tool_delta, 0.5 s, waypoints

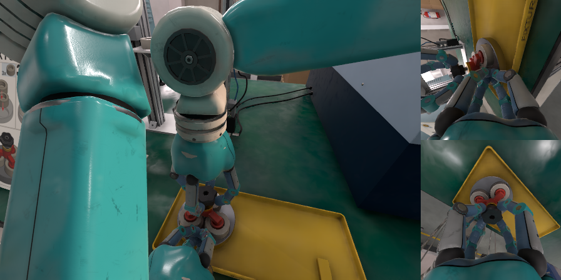R -9 246 186, 1 100 0, 94 -1 -33, 31, tips 0 -21 122, 24 0 123, 0 23 123, -20 0 122. L -20 298 143, 21 53 82, 59 60 -54, 0, tips 0 5 123, 5 0 124, 0 -5 124, -4 0 123. Base. Head 12 36. Camera 331, 0 59 81, 100 0 0

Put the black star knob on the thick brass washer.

R500500506500500510485t500529481i459500468m500458468r540500468 L498502502500500500500t500470474i459500455m500542454r540500455
